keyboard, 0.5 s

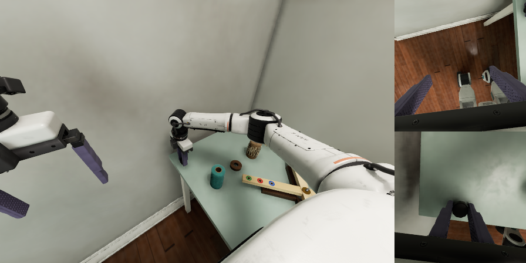R -74 546 432, 0 100 0, 57 0 -82, 32. L -277 271 134, 0 100 0, 87 0 50, 128. Base. Head -30 39. Camera 568, 0 63 78, 100 0 0

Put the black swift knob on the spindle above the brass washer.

R> d26 r43 s3 q4 x10
